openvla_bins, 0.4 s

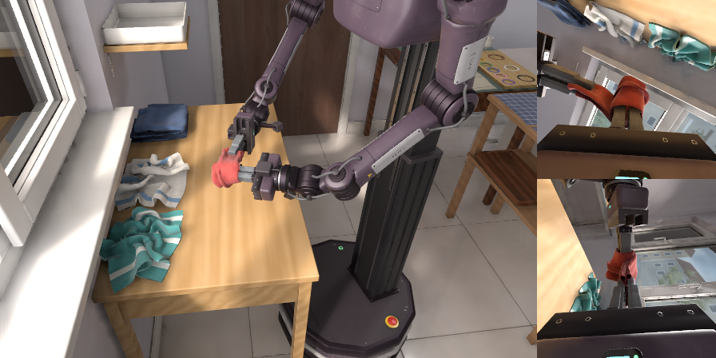R -93 -68 1062, -27 63 -73, -1 -76 -65, 4. L -96 -17 1007, -96 -11 25, -23 84 -50, 4. Base. Camera 1577, 0 -77 -64

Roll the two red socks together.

125 149 135 99 123 134 41 128 128 128 129 128 128 0 128 128 128
